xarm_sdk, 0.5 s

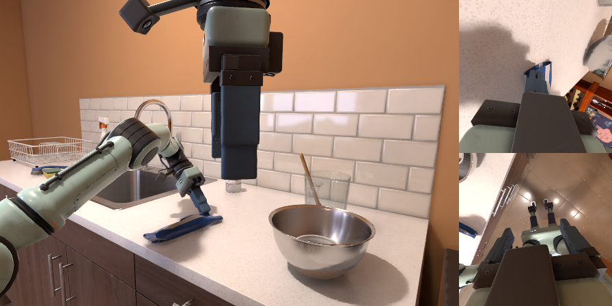R 297 24 273, 0 0 -100, 0 -100 0, 94. L 295 558 24, 44 -51 -74, 32 -68 66, 2. Camera 258 -250 317, 14 98 -15, 99 -14 1
right.set_servo_cartesian([296.5, 24.2, 272.9, -180.0, 0.0, 0.0])
right.set_gripper_position(850)
left.set_servo_cartesian([295.3, 557.8, 24.0, 138.0, -7.9, 32.1])
left.set_gripper_position(15)

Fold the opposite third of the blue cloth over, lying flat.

left.set_servo_cartesian([299.2, 556.9, 31.5, 138.4, -7.9, 32.0])
left.set_gripper_position(256)
